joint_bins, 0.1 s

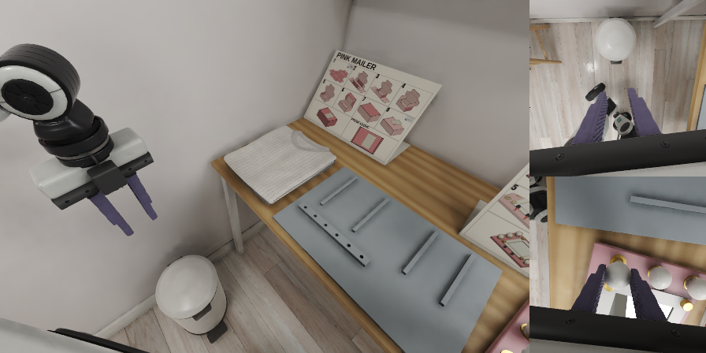R joints 40 97 -62 122 -97 69 -24, 300 -435 95, 0 0 -100, 79 -62 0, 41. L joints 101 77 -93 133 97 -94 -64, 319 303 224, 0 0 -100, 86 -51 0, 36. Torso joints 377. Base. Camera 148 19 587, 67 16 -73, 23 -97 0

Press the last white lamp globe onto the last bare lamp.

127 127 127 128 127 127 129 61 128 128 128 128 128 128 128 71 128 128 128 128
